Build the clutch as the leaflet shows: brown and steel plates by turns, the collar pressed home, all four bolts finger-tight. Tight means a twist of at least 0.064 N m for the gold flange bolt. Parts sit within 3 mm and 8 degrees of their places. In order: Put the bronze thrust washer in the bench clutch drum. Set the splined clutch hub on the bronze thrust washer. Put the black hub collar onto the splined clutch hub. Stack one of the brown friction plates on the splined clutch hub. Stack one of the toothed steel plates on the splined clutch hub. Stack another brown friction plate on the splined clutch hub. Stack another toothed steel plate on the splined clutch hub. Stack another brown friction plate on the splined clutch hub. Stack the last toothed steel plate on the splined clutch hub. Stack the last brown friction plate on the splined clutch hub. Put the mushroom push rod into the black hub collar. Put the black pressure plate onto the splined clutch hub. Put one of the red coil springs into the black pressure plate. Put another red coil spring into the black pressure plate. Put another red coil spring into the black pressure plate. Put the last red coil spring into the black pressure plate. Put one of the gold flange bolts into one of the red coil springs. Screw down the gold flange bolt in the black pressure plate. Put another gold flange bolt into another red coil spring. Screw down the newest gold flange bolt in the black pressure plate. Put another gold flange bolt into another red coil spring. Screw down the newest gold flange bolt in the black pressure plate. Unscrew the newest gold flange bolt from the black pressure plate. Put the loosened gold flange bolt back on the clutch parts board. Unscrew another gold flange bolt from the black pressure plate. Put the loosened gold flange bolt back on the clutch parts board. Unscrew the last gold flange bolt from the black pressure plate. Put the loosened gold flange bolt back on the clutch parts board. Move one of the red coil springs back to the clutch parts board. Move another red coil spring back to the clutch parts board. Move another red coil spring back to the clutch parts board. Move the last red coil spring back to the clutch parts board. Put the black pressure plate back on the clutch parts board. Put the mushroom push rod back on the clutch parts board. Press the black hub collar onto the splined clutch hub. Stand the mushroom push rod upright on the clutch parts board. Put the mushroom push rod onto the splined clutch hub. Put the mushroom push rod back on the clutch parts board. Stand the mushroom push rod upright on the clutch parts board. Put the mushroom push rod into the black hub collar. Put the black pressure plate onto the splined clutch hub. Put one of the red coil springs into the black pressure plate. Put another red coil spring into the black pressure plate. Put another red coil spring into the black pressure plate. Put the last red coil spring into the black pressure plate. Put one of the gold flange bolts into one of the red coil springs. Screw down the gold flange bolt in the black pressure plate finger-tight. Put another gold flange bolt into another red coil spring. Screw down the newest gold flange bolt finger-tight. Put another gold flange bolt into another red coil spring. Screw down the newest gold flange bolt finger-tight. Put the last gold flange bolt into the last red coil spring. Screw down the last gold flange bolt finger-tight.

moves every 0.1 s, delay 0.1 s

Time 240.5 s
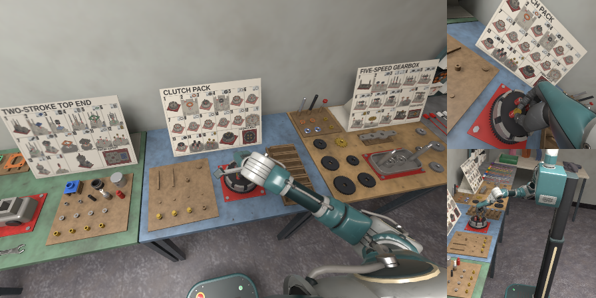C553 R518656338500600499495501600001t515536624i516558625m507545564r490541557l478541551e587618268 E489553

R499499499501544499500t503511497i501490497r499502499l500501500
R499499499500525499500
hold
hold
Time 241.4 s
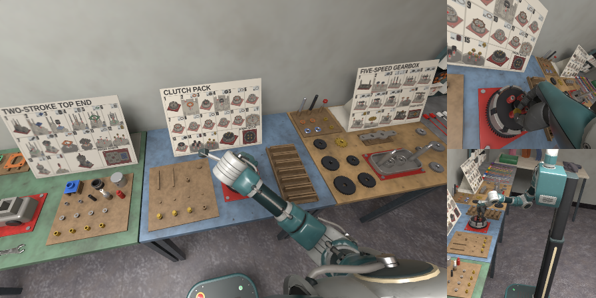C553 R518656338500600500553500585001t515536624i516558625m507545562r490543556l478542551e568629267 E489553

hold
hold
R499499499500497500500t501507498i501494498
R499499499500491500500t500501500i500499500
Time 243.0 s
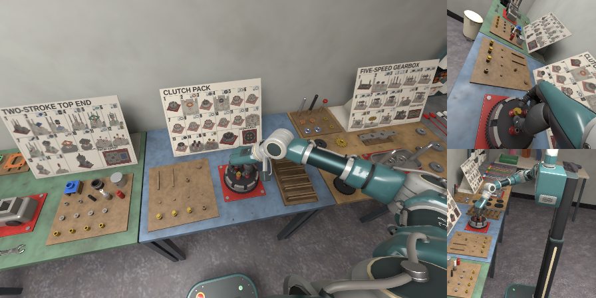C553 R518655339501600500401501516010t515529624i516565625m507544569r490541563l478540555e601591286 E489553

R498499499499447500500m499501503r500500502
R498499499499444500500m499500502r500500502l500500502
R498500499499443500500m500500502r500500502
R498500499499443499500m500500502l500500502e458494534
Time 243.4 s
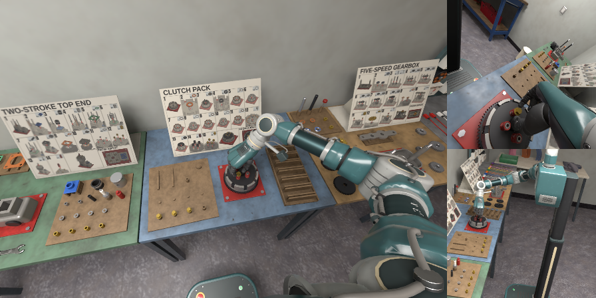C553 R518655338500600501413501450010t515529624i516565625m506544572r490541565l478540557e591593295 E489553

R499500498499445498500m500500502
R500499499499463498500
R500499499500484499500l501499501
hold
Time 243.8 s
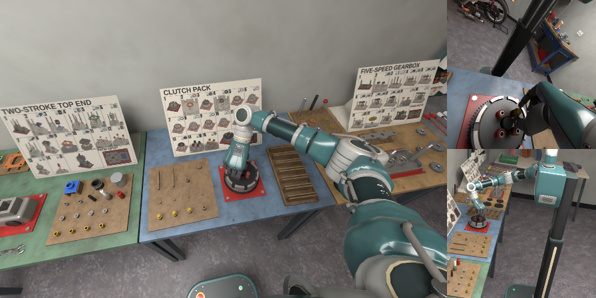C553 R518656338500600500468500405010t515529624i516565625m506544574r490541566l478540559e577591306 E489553

hold
hold
hold
hold
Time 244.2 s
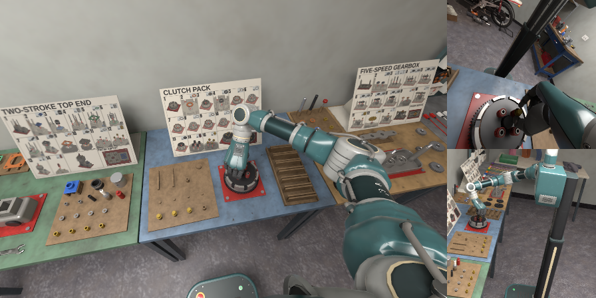C553 R518656338500600500472500404010t515529624i516565625m506544574r490541566l479539560e576591307 E489553

R498500498
hold
hold
hold
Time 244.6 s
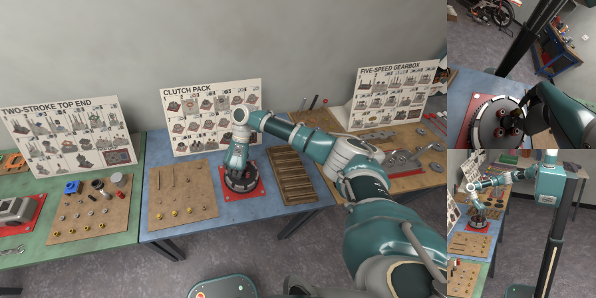C553 R518656338500600500472500404010t515529624i516565625m506544574r490541566l479539560e576591307 E489553

R499500499500501500500t500503500i500496500
R499500499500503500500
R499499498500505500500t500503500i500495500
R500499498500508500500t500503500i500495500e505498499
R500499499500517500500t500503500i500495500
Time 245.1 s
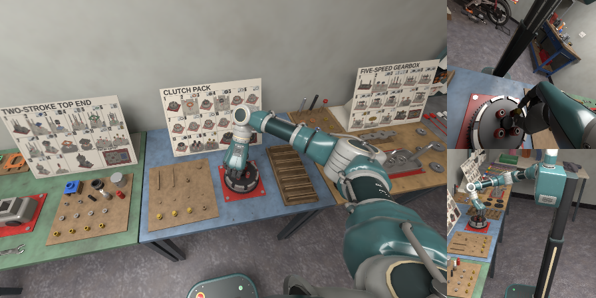C553 R518656338500600500465500407004t515533624i516559626m506544574r490541566l479539560e577591306 E489553

R500500499500529500500t500503500i501495500
R500500499500540500500t500503500i500500499
R500500499501548500500t501502500i501496499l500500499
R500501499501551501500t502506498i501491497m500500498r500500498l500501498e538497472
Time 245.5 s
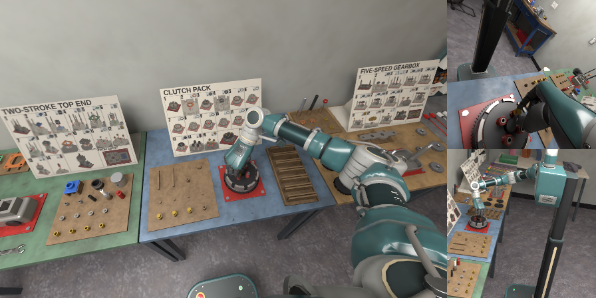C553 R518656338501600500421501439002t514534624i516559626m506544574r490541566l479539560e588592298 E489553

R500500499501551501500t502510497i502487496m500500497r500500497l501500497
R500500499501550501500m500500497r500500497l501500497
R500500499501549501500t502511497i502487496m500500497r500500497l501500497
R500500499501546501500m500500497r500500497e520499476
